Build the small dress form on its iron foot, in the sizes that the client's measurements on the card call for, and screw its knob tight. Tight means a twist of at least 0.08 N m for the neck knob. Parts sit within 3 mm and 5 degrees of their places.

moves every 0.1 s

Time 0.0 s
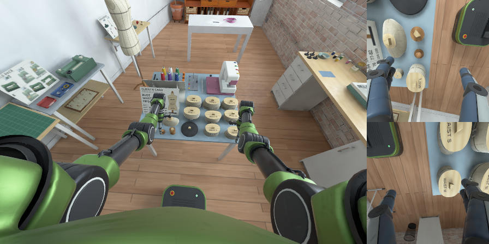C557 R604716364500600500509500600126t500425646i512574647m488574647e580631304 L461717381500600500492500400126t500575645i512426647m488426647e456631317

R499499498 L499499498t500499500i500501500m500501500
R499499498 L500501497501502499500t500491500i500509500m500509500
L501505496502504499500t500488500i500512500m500512500
L501513494505511498500t500489500i500511500m500511500
L500520493509520496500t500489500i500511500m500511500
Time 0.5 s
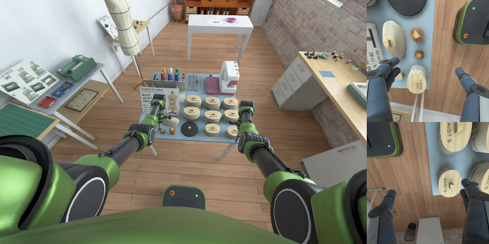C557 R603716364500600500509500600126t500425646i512574647m488574647e580631304 L462718380501600502487502401109t500564646i512437647m488437647e456632315

L496523491513529495500t500489500i500511500m500511500
L492521488514535496500t500489500i500511500m500511500
L491517482514539497500t500489500i500511500m500511500
L492513476513541499500t500489500i500511500m500511500
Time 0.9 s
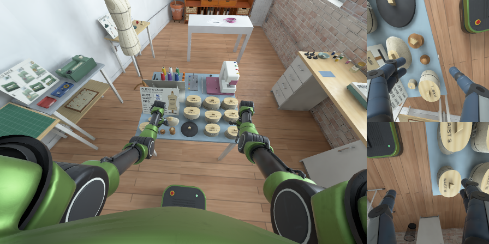C557 R603716364500600500509500600126t500425646i512574647m488574647e580631304 L460726377510598515453518414084t500551646i512450647m488450647e455643301

L495511467510542500500t500489500i500511500m500511500
L498511460508542502500t500489500i500511500m500511500
L501511452506543504500t500489500i500512500m500512500
L503511446504543505500t500497499i500503499m500503499
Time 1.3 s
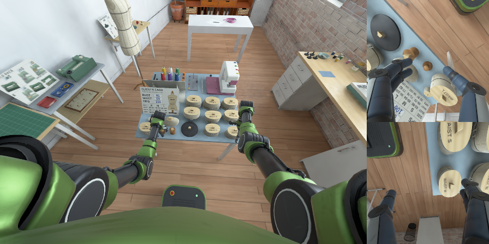C557 R604716364500600500509500600126t500425646i512574647m488574647e580631304 L460730366517597518418524448058t500538646i512463647m488463647e454653281

L504510441502543506500t500486497i500511498m500511498
L504510437501543507500t500497500i500502500m500502500
L503511435500543508500t500487498i500510499m500510499
L500511433499543508500t500501501i500500501m500500501
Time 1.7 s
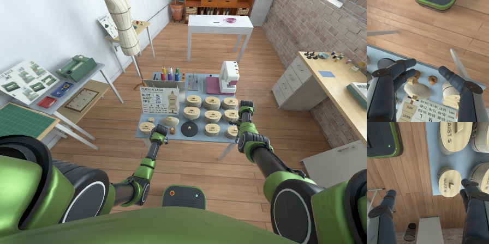C557 R603716365500600500509500600126t500425646i512574647m488574647e580631304 L461733346517598511402518495043t500530645i512470646m488470646e451657258

L497510434499542509500t500502501
L493510435498541510500
L490509441498538511500
L487508450498534510500
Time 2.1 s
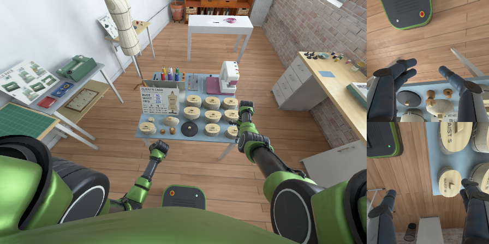C557 R603716365500600500509500600126t500425646i512574647m488574647e580631305 L460737325509600502409507541044t500531646i512470647m488470647e445656237

L488507462499527508500
L490505474500519506500
L493503485500512504500
hold
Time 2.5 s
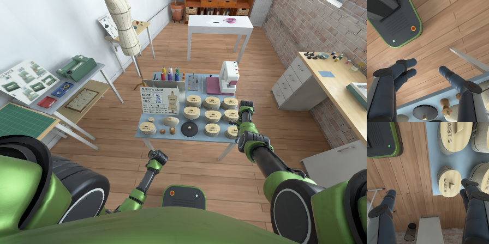C557 R604716365500600500509500600126t500425646i512574647m488574647e580631305 L456739314501600500422501563044t500531646i512470647m488470647e441653227

hold
hold
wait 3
L499500498
hold
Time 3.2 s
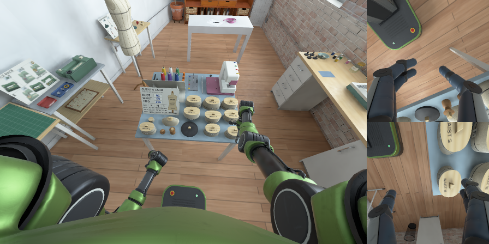C557 R604716365500600500509500600126t500425646i512574647m488574647e580631305 L456739314500600500424500565044t500531646i512470647m488470647e441653226

hold
hold
hold
B504500499
B511500497
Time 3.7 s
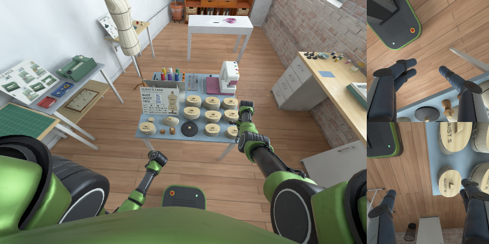C557 R604716365500600500509500600126t500425646i512574647m488574647e580631306 L455739314500600500424500565044t500531646i512470647m488470647e441653227

L500500500 B518500495
B525500494
B531500493
B537500491
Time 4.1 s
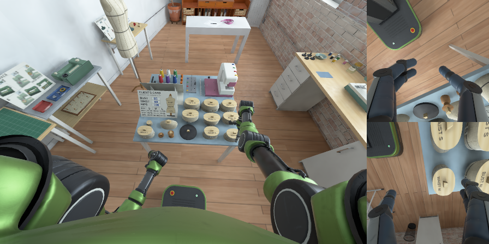C557 R604716366500600500509500600126t500425646i512574647m488574647e580631306 L456739314500600500424500565044t500531646i512470647m488470647e441653228

B542500489
B547500488
B551500488
B554500487
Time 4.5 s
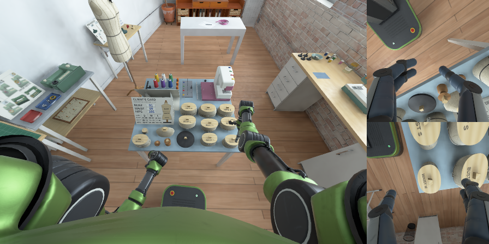C557 R604716365500600500509500600126t500425646i512574647m488574647e580630306 L456739314500600500424500565044t500531646i512470647m488470647e441653227

B556499486
B557499486
B557500486
B556500486
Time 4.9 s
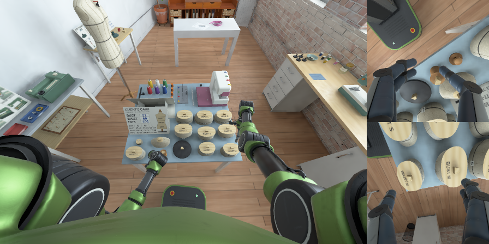C557 R603716365500600500509500600126t500425646i512574647m488574647e580631305 L455739313500600500424500565044t500531646i512470647m488470647e440653226

B555499486
B553500487
B550500488
B546500489
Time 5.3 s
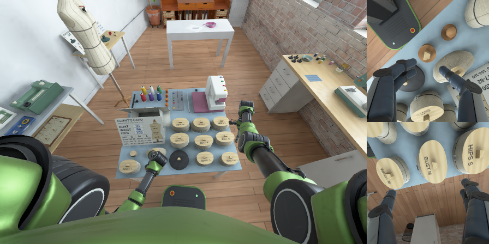C557 R603716365500600500509500600126t500425646i512574647m488574647e580631304 L455739313500600500424500565044t500531646i512470647m488470647e440653226

B541500490
B536500491
B530500492
B523500494
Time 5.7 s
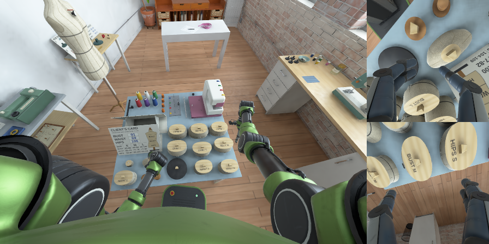C557 R603716364500600500509500600126t500425646i512574647m488574647e580631303 L455739313500600499424501565044t500531646i512470647m488470647e440653225

B516500496
B510500498
hold
hold
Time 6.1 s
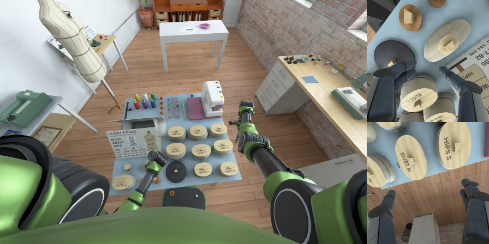C557 R603716364500600500509500600126t500425646i512574647m488574647e580631303 L455739313500600500424500565044t500531646i512470647m488470647e440653225

hold
hold
hold
hold
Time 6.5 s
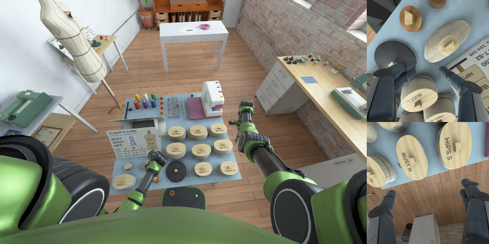C557 R604716365500600500509500600126t500425646i512574647m488574647e580631305 L456739314500600500424500565044t500531646i512470647m488470647e441653227

L499501495
L497502488500501500500
L495503475500504500500
L492505464500506500500
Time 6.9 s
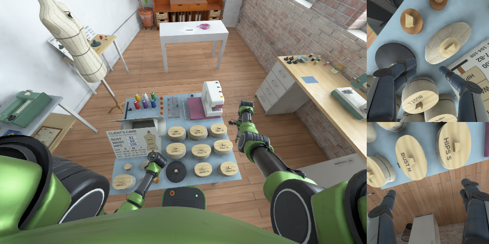C557 R603716365500600500509500600126t500425646i512574647m488574647e580631304 L455740310500600499425500566044t500531646i512470647m488470647e439652223

L490508452500509500500
L488513446501510500500
L488517448501511500500
L490520456500509500500
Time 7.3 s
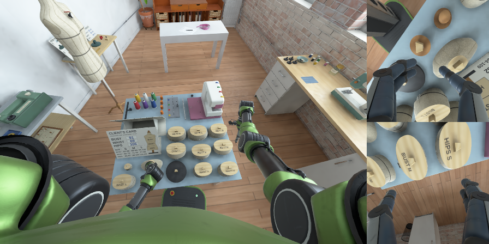C557 R604716365500600500509500600126t500425646i512574647m488574647e580631305 L452744294500600500432500573044t500531646i512470647m488470647e432647213

L493520471500506500500
L496517483500504499500
L498511492
hold
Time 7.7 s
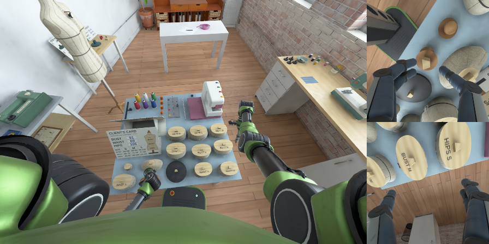C557 R604716365500600500509500600126t500425646i512574647m488574647e580631305 L450750287500600500437500577044t500531646i512470647m488470647e429644210

L500502498500500500500
L500500499
hold
hold
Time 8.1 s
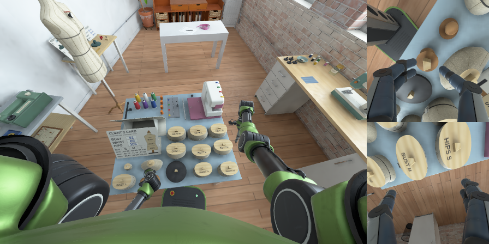C557 R604716365500600500509500600126t500425646i512574647m488574647e580631305 L450750287500600500437500577044t500531646i512470647m488470647e428645210

L500503499500498500500
L500506499500495500500
L501510499500491500500
L501512499500488500500t500495500i500504500m500504500
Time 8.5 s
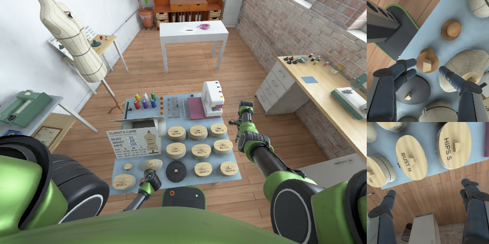C557 R604716365500600500509500600126t500425646i512574647m488574647e580631305 L450752287500600500432500573044t500531646i512470647m488470647e428645212

L501512499500490500500t500495499i500503499m500503499
L500512499500493500500t500486496i500511498m500511498
L500508499t500496499i500503499m500503499
Lt500489497i500509498m500509498
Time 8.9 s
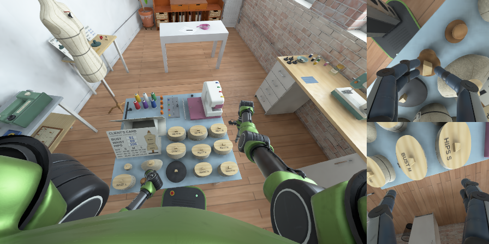C557 R604716365500600500509500600126t500425646i512574647m488574647e580631305 L450756286500600500426500567028t500522644i512477645m488477645e429647215

Lt500505502i500498501m500498501
Lt500500502i500501501m500501501
L500500499t500500503i500502502m500502502
Lt500497501
Lt500495500i500504500m500504500
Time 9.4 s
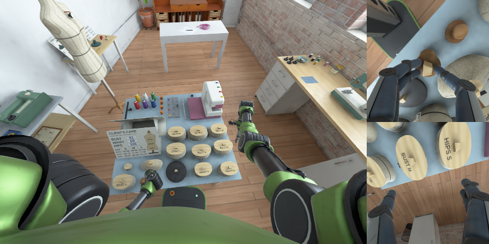C557 R604716365500600500509500600126t500425646i512574647m488574647e580631305 L450756287500600500426500567024t500520646i512479647m488479647e429647216

Lt500494500i500505500m500505500
Lt500494500i500505500m500505500
Lt500494500i500505500m500505500
Lt500498500i500501500m500501500
